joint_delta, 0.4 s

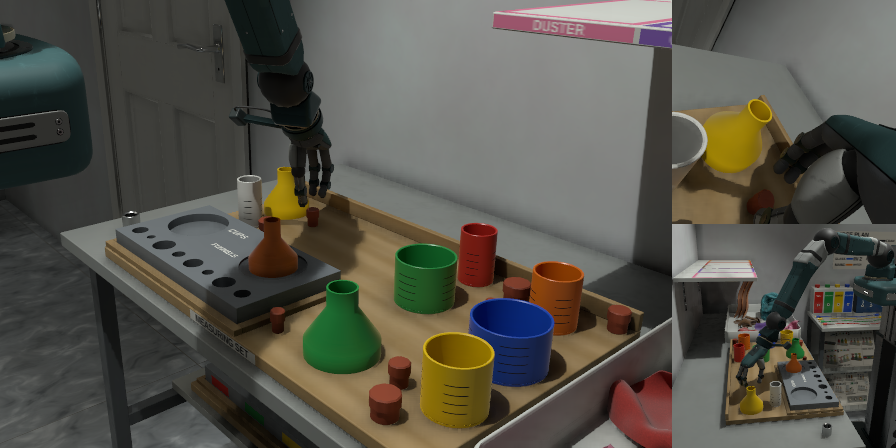R joints -27 74 73 -4 0, 655 316 77, -1 0 -100, 89 45 -1, 38, tips 15 20 124, 22 73 125, 4 74 125. Torso joints 842. Base. Camera -62 -587 477, 61 71 -37, 76 -65 1

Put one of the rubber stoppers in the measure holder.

R501539471487499500t500500500 B500500500
